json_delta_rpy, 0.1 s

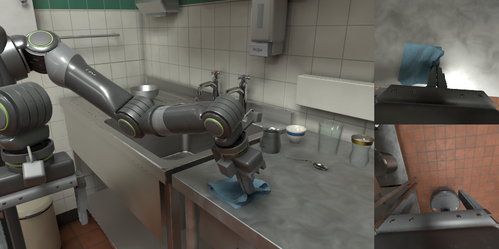R 593 94 992, 0 0 -100, 0 -100 0, 110. L 649 515 942, -1 40 -91, 100 1 -1, 2. Camera 1058 48 1307, -77 55 -32, 59 80 -3

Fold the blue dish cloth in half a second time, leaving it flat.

{"left": {"position": {"x": -8.1, "y": -1.3, "z": 9.5}, "rotation": {"roll": 0.0, "pitch": -0.4, "yaw": -1.0}}}
